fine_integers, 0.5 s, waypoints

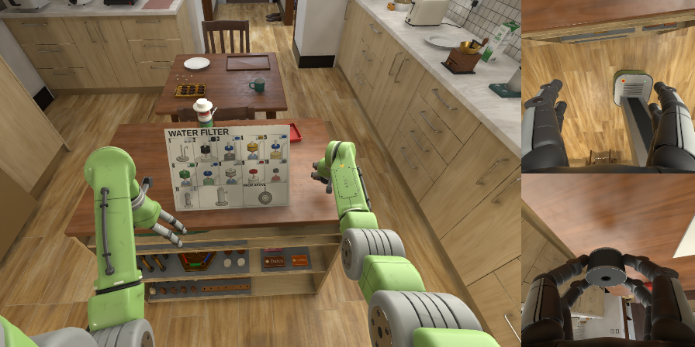R 774 -193 79, 49 -6 -87, 13 99 0, 44, tips 19 -34 146, 18 27 145, -18 25 145, -18 -30 145. L 416 308 201, 0 0 -100, 0 -100 0, 126, tips 18 74 147, 18 -74 147, -18 -74 147, -18 74 147. Base. Head 4 48. Camera 113 6 800, 67 5 -74, 8 -100 0
77390,-19327,7935,1657,26166,-440,4417,1874,-3353,14587,1842,2663,14501,-1842,2454,14483,-1842,-2992,14549,41629,30772,20059,-31410,7,17,12610,1842,7401,14657,1842,-7409,14653,-1842,-7409,14653,-1842,7408,14653,0,0,0,757,8335

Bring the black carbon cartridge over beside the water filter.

76946,-19181,10260,1657,26160,-440,2917,1863,-2675,14456,1842,1159,14098,-1842,1188,14111,-1842,-992,14047,41618,30781,20107,-31410,10,22,12610,1842,7401,14657,1842,-7409,14653,-1842,-7409,14653,-1842,7408,14653,-6,0,0,757,8336
